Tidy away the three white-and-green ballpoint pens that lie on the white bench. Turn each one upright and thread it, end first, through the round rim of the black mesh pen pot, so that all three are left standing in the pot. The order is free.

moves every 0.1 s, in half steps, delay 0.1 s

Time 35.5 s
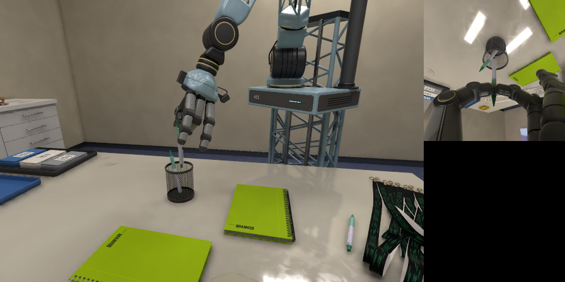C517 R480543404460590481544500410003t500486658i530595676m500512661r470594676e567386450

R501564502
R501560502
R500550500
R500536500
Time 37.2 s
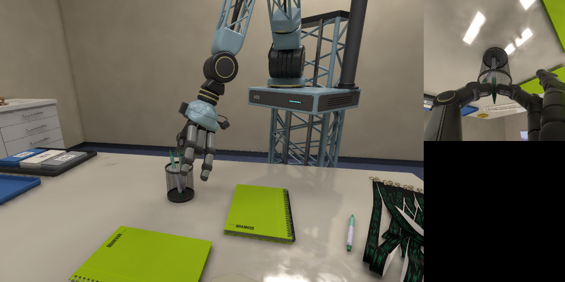C517 R480562404461590480545500411004t500485658i530595676m500513661r470594676e545394445

Rt500492500i500517490m500508499r500519489
Ri500516489r500514490
Ri500513490r500511491
Ri500510492r500505496
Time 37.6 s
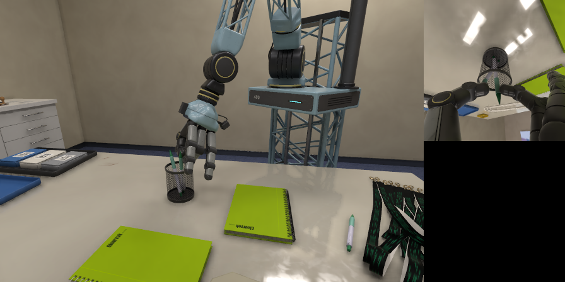C517 R480562404461590480545500411021t500477658i530617663m500521660r470618663e545394445

Rr500503497
Rr500505496
Rr500504496
hold
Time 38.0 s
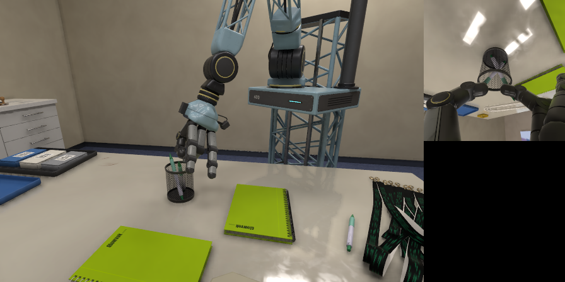C517 R480562404461590480545500411022t500476658i530624658m500522660r470621660e545394445

Rr500502498
hold
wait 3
R506480502
R513460499
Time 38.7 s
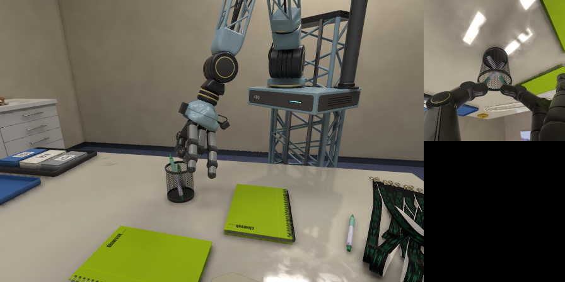C517 R480562404461590480545500411023t500476658i530624657m500522660r470624657e545394445

R519450493499500504500e555474513
R520456487498500506500
R519458483498500506500
R522456481498500506500
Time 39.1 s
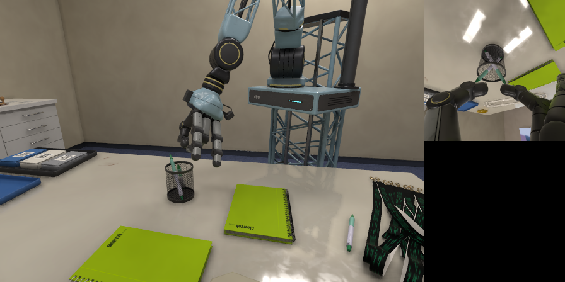C517 R484551402459589479545500411023t500476658i530624657m500522660r470624657e559388448

R530454475494504507500e570484509
R542454462487510509500e564484516
R551452452485514510500e556482522
R560458446477524508500
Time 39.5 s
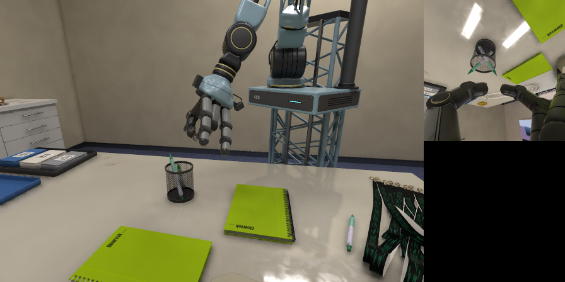C517 R489542396454585476542497409023t500476658i530624657m500522660r470624657e570385450

R565466443468534504500
R566474450463536500500
R565480452459536497500
R566486458458536495500
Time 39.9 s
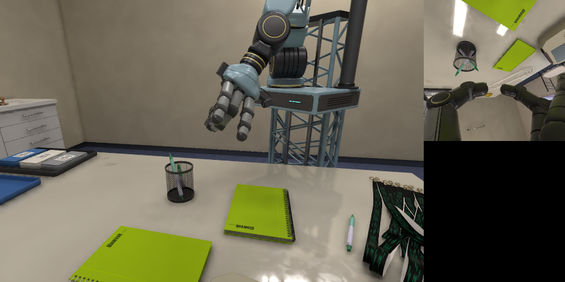C517 R505534383444577468518474405023t500476658i530624657m500522660r470624657e576382455

R569490461458534493500
R575492462458534488500e525504490
R576496465458532486500e530506488
R578500472459532484500
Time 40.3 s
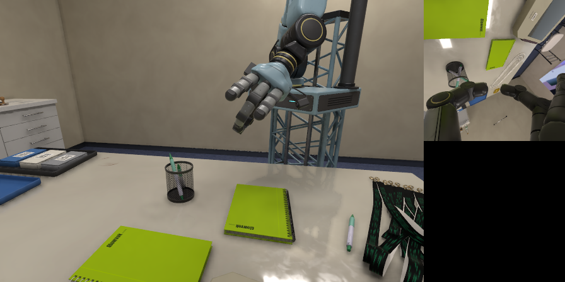C517 R518532375440570462493448415023t500476658i530624657m500522660r470624657e579382455

R579504476459532484500
R582508481459530483500
R583512484460530479500
R584514490461530477500
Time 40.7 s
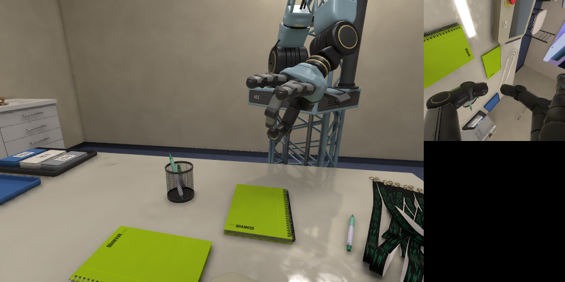C517 R535532369438565455468427440023t500476658i530624657m500522660r470624657e585384451

R583516494461528475500
R581520500462528473500
R580524503464528471500
R578528509465528470500
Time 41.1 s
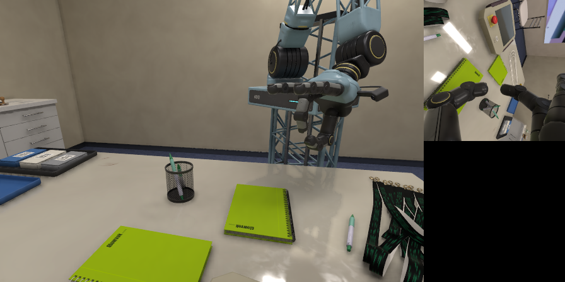C517 R553536368440562450443423473023t500476658i530624657m500522660r470624657e590386447

R575530512465528470500
R570532515467530468500
R567536519468530466500
R563540521468530464500
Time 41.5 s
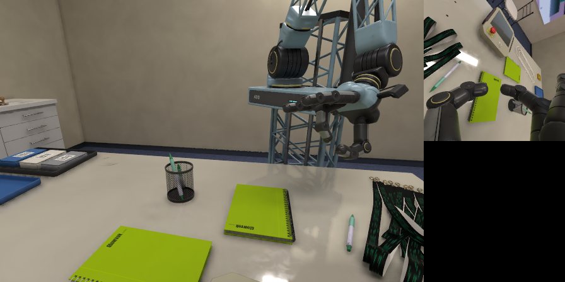C517 R570542370442562447424435507023t500476658i530624657m500522660r470624657e595390442

R558542524468530464500
R553548525471530463500
R551556526473528463500e523536461
R546570527480526467500
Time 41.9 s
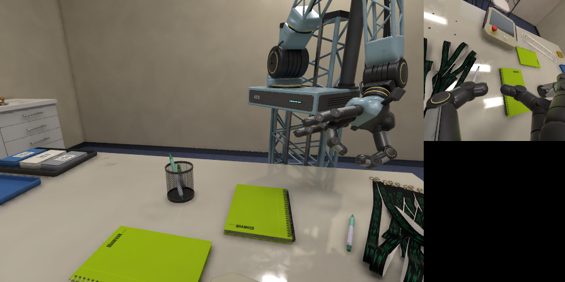C517 R583552375447564445415463538023t500476658i530624657m500522660r470624657e599396435

R543580526487520473500
R528578518493512481500
R514568510499504489500
R505550504
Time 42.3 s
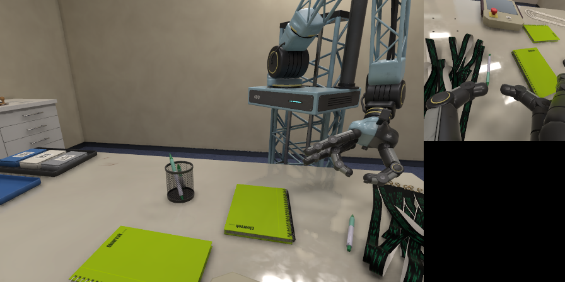C517 R593570380452568445418486555023t500476658i530624657m500522660r470624657e604410421

R500532500502500499500
R499516502
hold
R500500500
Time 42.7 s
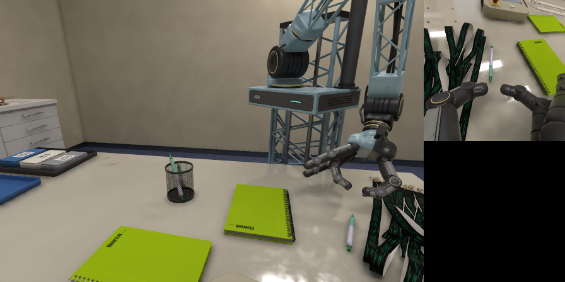C517 R593576380452569446418486555023t500476658i530624657m500522660r470624657e604414417

hold
R498500499
R492504490
R486510477
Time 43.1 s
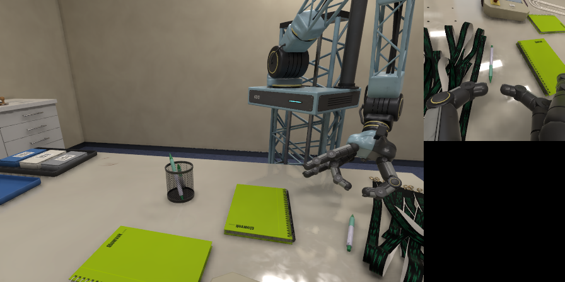C517 R593576380452569446418486555023t500476658i530624657m500522660r470624657e604414417

R478518467
R473522462500498500500
R473528462
R477536465
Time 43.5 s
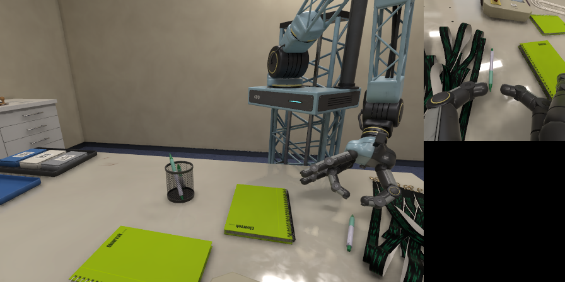C517 R588580374452569446417486555023t500476658i530624657m500522660r470624657e601418414

R486536475
R491534487
R495524495
R499516498
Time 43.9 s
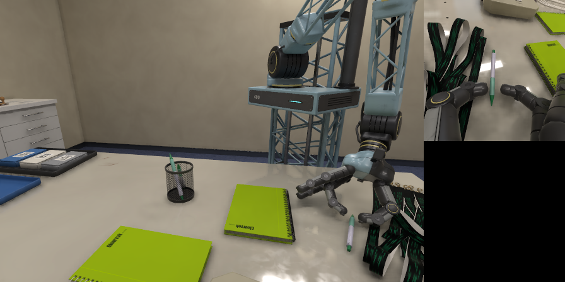C517 R585587368452569446417486554023t500476658i530624657m500522660r470624657e598425408

R499510502
hold
R499508502
hold
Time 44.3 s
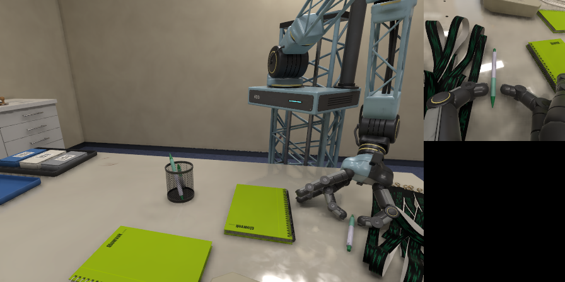C517 R585588368453569445417487555021t500477657i530624657m500522660r470624657e598426407

Rt500500501m500499500
Rt500503501m500495500
Rt500504501
Rt500504501m500495500
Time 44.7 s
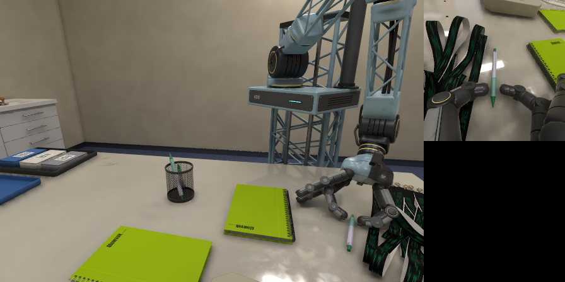C517 R585589367454570445417488554017t500479657i530624657m500519660r470624657e598426407

Rt500503501m500495500
Rt500503501m500495500
Rt500503501m500495500
Rt500504501m500495500
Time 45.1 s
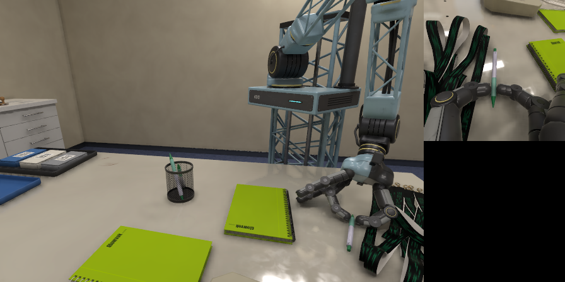C517 R585589367454570445417488554007t500483657i530624657m500513660r470624657e598426407

Rt500504500m500495500
Rt500504500m500498500
Rt500501499m500496498r500499501
Rt500503498i500495504m500493496r500495505
Rt500505497i500493506m500490494r500493506
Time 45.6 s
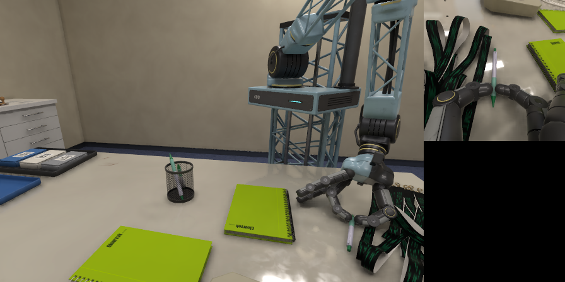C517 R585589367453570445417487554003t500485658i530624657m500511661r470624657e598426407

Ri500492506r500493506
Rt500505498i500492506r500492506
Ri500492506m500491495r500492506
Ri500492505
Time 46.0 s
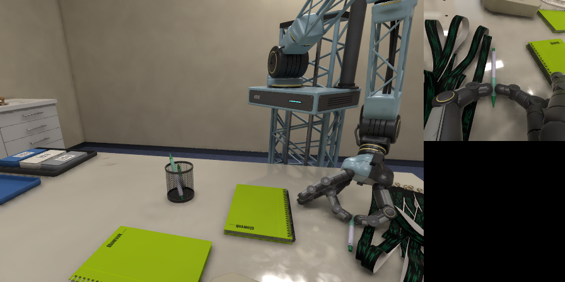C517 R585589368453570446417486555003t500485658i530614665m500511661r470619662e598426407

Ri500492505r500492506
R499502502i500492505e508500502
R499494502i500492505
R499478502i500492504r500492506
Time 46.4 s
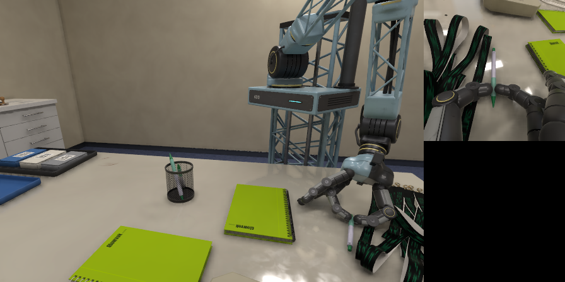C517 R585588368453570446417486555003t500485658i530606671m500510661r470617663e599426408

R501462502i500493504r500492505
R502454507t500504498i500494503m500493496r500492505
R506452508t500502499i500499500m500495498r500494504
R506460510i500505497r500496502
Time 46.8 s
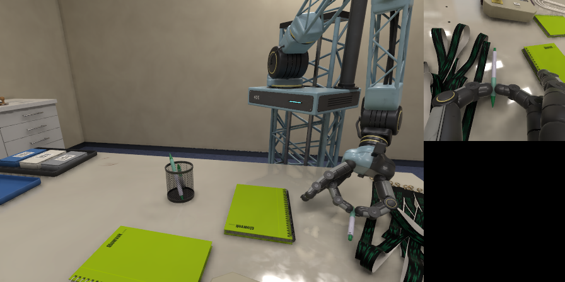C517 R585582368453569446417486554003t500484658i530597676m500510661r470607670e598420412

R506468510i500508496r500499500
R505480505i500508496r500502499
hold
hold
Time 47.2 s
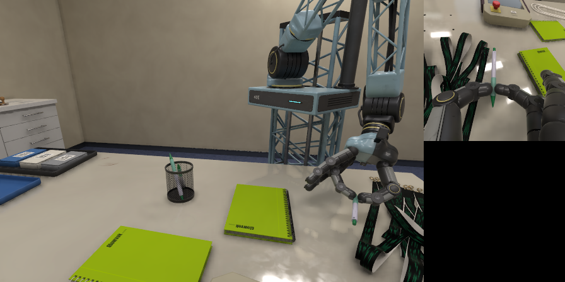C517 R586575370453569446417486554003t500484658i530603672m500510661r470605671e598413417

R496472501501498502500i500502499r500502499
R491440502505494505500
R477418502511486511500t500503498m500495497r500503498
R463412498519478520500r500503498
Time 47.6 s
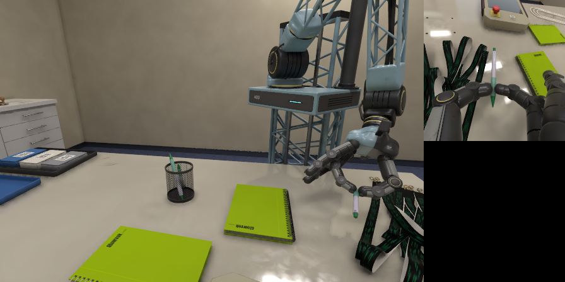C517 R585566371453569446416482551003t500484658i530606671m500510661r470608670e596403426

R455418498526472526500i500499501m500494496r500501499
R452432501529470529500t500504498i500496502r500499501
R450444501531468529500i500495503m500493496r500496502e490456558
R446450502532466527500t500505497i500495503m500492495e490462553
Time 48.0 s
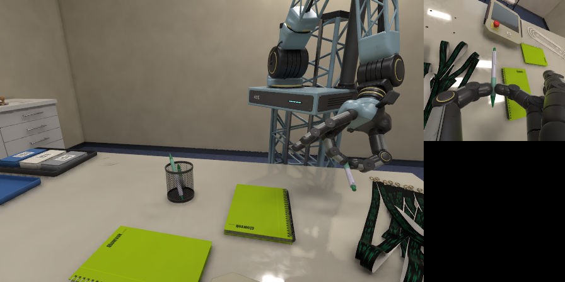C517 R576551371451570449413461530003t500484658i530605671m500510661r470610669e593393438

R441452504532466527500i500494503m500491495
R434456505530468527500i500496502r500494503
R432460506530468527500i500497501r500493504
R431464510532468527500i500497501r500493504
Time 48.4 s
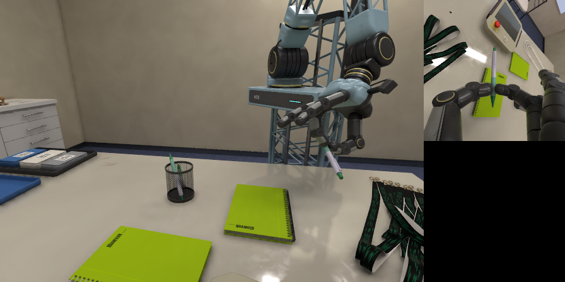C517 R563541371449572452420440496003t500484658i530599675m500510661r470605671e590385449

R426466513532468526500
R424468512532468526500
R423472516533466524500
R422474518531466523500
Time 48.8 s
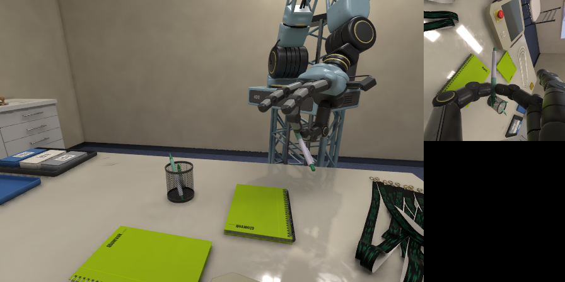C517 R548533374446572457438431462003t500484658i530596676m500510661r470598675e585381457

R419476521531468523500
R421478522533468522500
R421482524533466522500
R420484528532466521500
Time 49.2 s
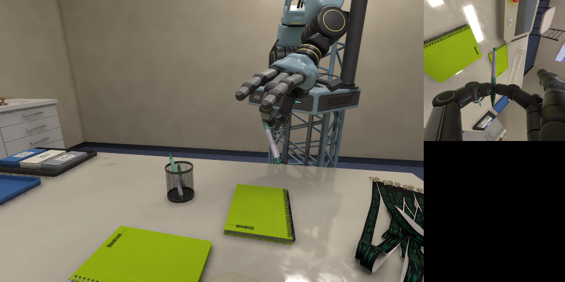C517 R528528379445574461466438430003t500484658i530596676m500510661r470598675e579377464

R419486532532466521500
R421488532534466520500
R423490533534466520500
R424492533532466519500
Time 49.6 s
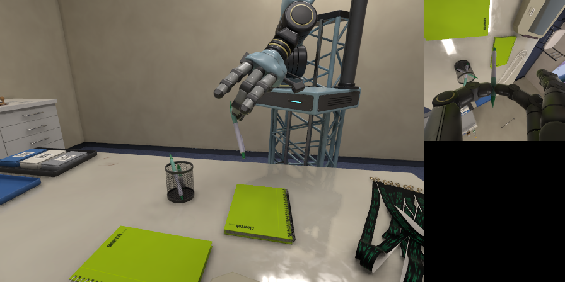C517 R513525385444574464493452413003t500484658i530596676m500510661r470598675e576377467

R424494535535466518500
R423496537535466518500
R420498540533466517500
R417500544531468515500
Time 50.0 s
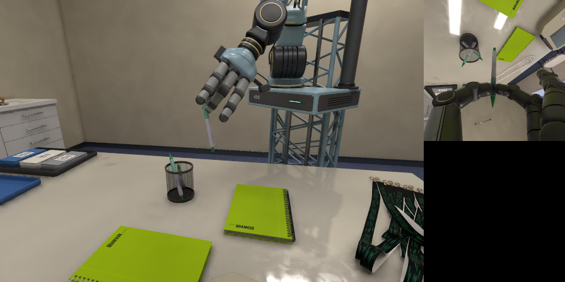C517 R496524393442575468522477405003t500484658i530596676m500510661r470598675e573376468

R416502543526474511500
R420504540518482509500
R440506531509490505500
R462504518
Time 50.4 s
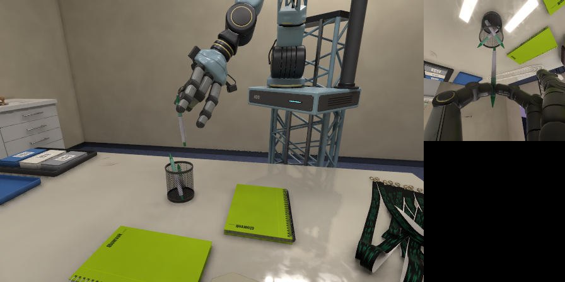C517 R478525402442576471542498409003t500484658i530596676m500510661r470598675e567377467

R483500510
R497500503499500502500t500504498i500499500m500493496r500499500
Rt500503498i500503499m500495497r500501499
R500500500i500507497r500505497
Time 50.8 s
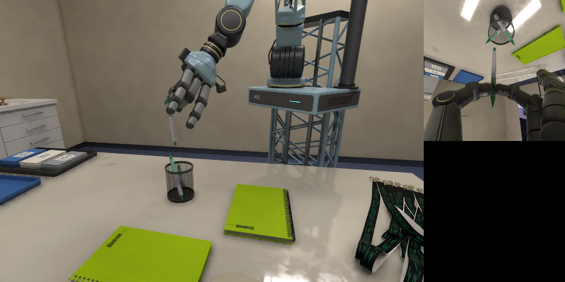C517 R473525404442576471544500410003t500484658i530595676m500510661r470597676e563378468

R502500499i500508496r500507496
R516500494i500507496r500507496
R529504491
R532526490
